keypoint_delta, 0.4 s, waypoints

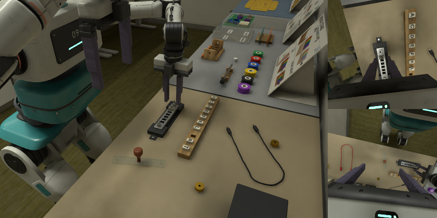R -121 284 571, 0 100 0, 35 0 94, 128. L 31 544 841, 0 100 -1, 91 0 -42, 36. Base. Camera 613, 0 57 82, 100 0 0

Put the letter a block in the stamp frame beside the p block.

R500500500 L648493560501500502501500502
